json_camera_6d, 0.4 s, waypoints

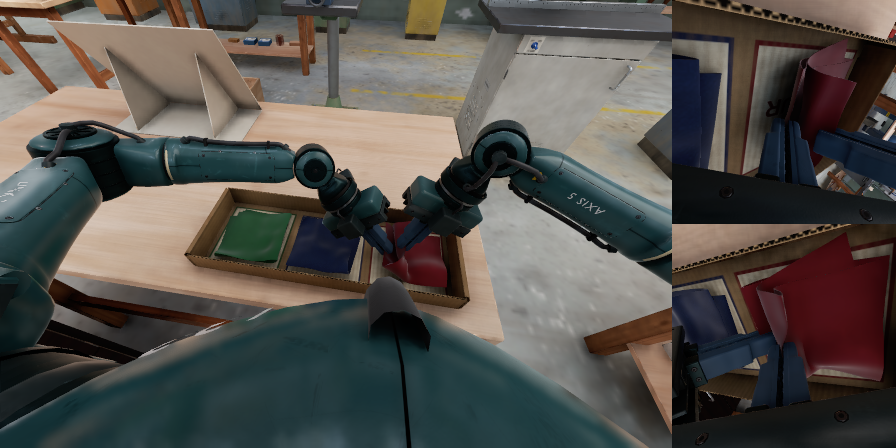R 129 33 467, -39 62 68, 91 36 19, 2. L 94 44 491, 62 66 42, 73 -30 -61, 2. Base. Head 10 52. Camera 443, 0 -62 -79
{"right": {"position": [0.129, 0.033, 0.467], "rotation": [0.129, -0.693, 0.709, 0.911, 0.365, 0.191], "gripper": 0.002}, "left": {"position": [0.094, 0.044, 0.491], "rotation": [0.271, -0.691, 0.670, 0.733, -0.303, -0.609], "gripper": 0.002}, "base": [0.000, 0.000, 0.000], "head": [0.175, 0.907]}

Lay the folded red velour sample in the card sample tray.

{"right": {"position": [0.127, 0.034, 0.468], "rotation": [0.128, -0.693, 0.709, 0.912, 0.364, 0.191], "gripper": 0.003}, "left": {"position": [0.092, 0.045, 0.493], "rotation": [0.271, -0.691, 0.670, 0.733, -0.303, -0.609], "gripper": 0.003}, "base": [0.000, 0.000, 0.000], "head": [0.173, 0.907]}
